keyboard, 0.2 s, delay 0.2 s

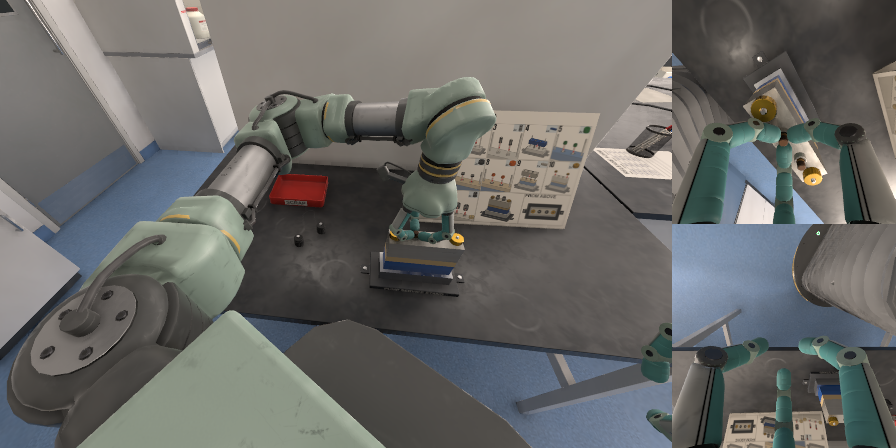R 343 299 38, 0 100 0, -80 0 60, 41, tips 0 -29 146, 24 14 146, -24 14 146. L 159 373 327, 0 100 0, 11 0 99, 11, tips 0 13 133, 11 -6 133, -12 -7 133. Base. Head 37 46. Camera 1331, 0 72 69, 100 0 0

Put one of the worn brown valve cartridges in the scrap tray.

L> x11 thumb 0 2 -1 index -4 3 -3 middle 4 2 -1
